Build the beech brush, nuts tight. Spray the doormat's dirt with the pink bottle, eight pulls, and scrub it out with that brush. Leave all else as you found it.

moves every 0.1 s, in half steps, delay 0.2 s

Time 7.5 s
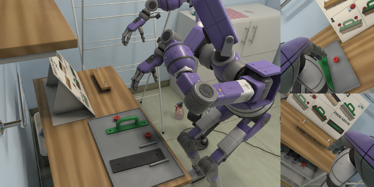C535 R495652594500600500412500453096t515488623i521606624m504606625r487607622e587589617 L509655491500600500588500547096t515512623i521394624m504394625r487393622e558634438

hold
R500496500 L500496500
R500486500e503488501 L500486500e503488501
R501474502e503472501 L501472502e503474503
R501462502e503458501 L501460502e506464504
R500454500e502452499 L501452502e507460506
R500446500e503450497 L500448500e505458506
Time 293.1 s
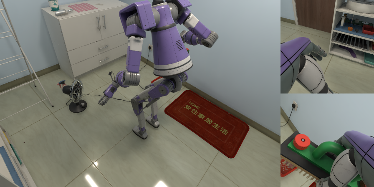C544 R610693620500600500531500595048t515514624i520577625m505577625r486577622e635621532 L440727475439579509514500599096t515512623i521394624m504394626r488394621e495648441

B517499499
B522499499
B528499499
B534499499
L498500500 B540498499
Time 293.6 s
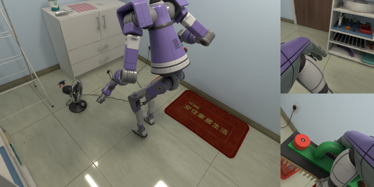C544 R604693626500600500531500595048t515514624i520577625m505577625r486577622e629621539 L434727482439579509515500599096t515512623i521394624m504394626r488394621e489648448

B545498498
R500498500 B550498498
B554498498
B558498498
B562497498
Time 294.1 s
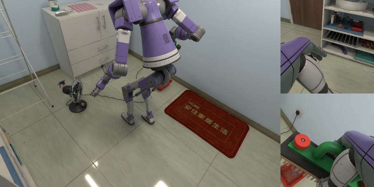C544 R589693644500600500532500595048t515514624i520577625m505577625r486577622e613621556 L418727501439579509515500599096t515512623i521394624m504394626r488394621e472648467

Ri500475494m500487496r501493499 B564497498
B567497497
B571497497
B572497497
B574497498
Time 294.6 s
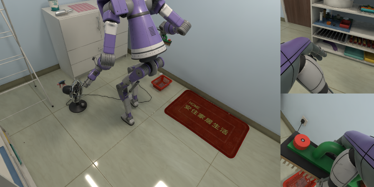C544 R570693667500600500533500595048t515514624i521577625m504577625r487577622e595621576 L397727525439579510516500599096t515512623i521394624m504394626r488394621e454648488

B576497497
B576497497
B576497497
B577497497
B576497497
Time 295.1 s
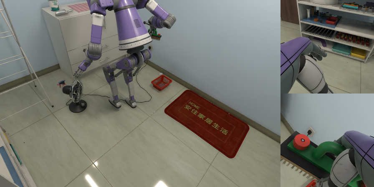C544 R545693696500600500534500594048t515514624i521577625m504577625r487577622e570621605 L371727556439579510517500599096t515512623i521394624m504394626r488394621e428648518

B576497497
B573497498
B572497498
B569497498
B567497497
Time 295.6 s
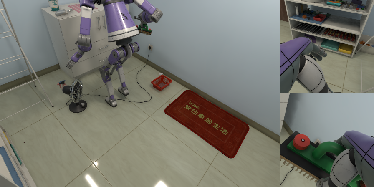C544 R519693729500600500535500594048t515514624i521577625m504577625r487577622e541621640 L344727590439579511518500598096t515512623i521394624m504394626r488394621e397648555

B563497497
B559497498
B554498498
B550498498
B546498498
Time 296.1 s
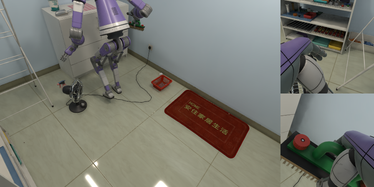C544 R501693751500600500535500594048t515514624i521577625m504577625r487577622e524621660 L325727614440579511519500598096t515512623i521394624m504394626r488394621e380648576

B541498499
B535499499
B530499499
B524499499
B518499499
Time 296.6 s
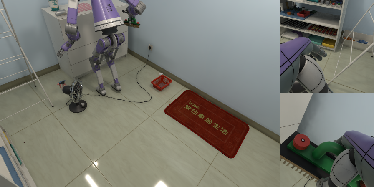C544 R488693768500600500536500593048t515514624i521577625m504577625r487577622e509621678 L311727632440579512519500598096t515512623i521394624m504394626r488394621e365648594

B512500500
B506500500
hold
hold
hold
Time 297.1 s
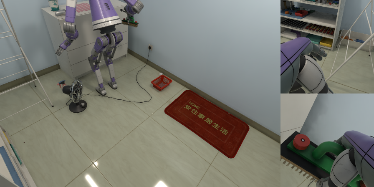C544 R483693773500600500536500593048t515514624i521577625m504577625r487577622e504621685 L306727638440579512520500598096t515512623i521394624m504394626r488394621e359648601

hold
hold
hold
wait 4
Rt503543486m500487497r501492498
hold
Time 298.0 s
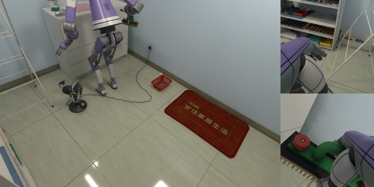C544 R484693773500600500536500593048t515514624i521577625m504577625r487577622e504621685 L306727637440579512520500598096t515512623i521394624m504394626r488394621e359648601

hold
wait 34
L500502500
R500504500e494512494 L502506498e512508501
R502514498e487524491 L502516498e524518502
R502524498e485534489 L502524498e530528504
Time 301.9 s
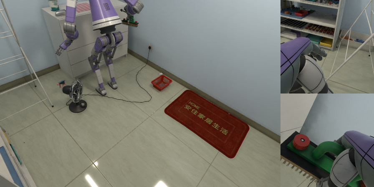C544 R483694773500600500536500593048t515514624i521577625m504577625r487577622e504622684 L306728637440579512520500598096t515512623i521394624m504394626r488394621e360648601

R500530498e485542491 L502532498e529536506
R500538500e483548491 L502540498500500500500e527544508
R500546500500500498500e483554493 L500548500e527548512
R500552500e481556493 L498554500500500500500e525550516
R498550500500500500500e484552495 L500552500e521548515
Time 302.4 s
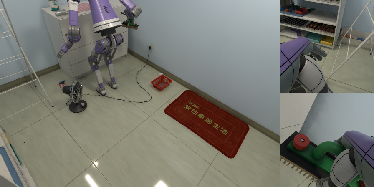C544 R484702773500600500536500593048t515514624i521577625m504577625r487577622e500630682 L307736637440579511519500598096t515512623i521394624m504394626r488394621e366655602

R500542500e488546495 L500546500e515544509
R500538500e492542497 L500542500e513542507
R500540500e492542497 L500542500e513542507
R500542500e490544497 L500542500e513542509
R500542500e490544499 L500544500e511542511
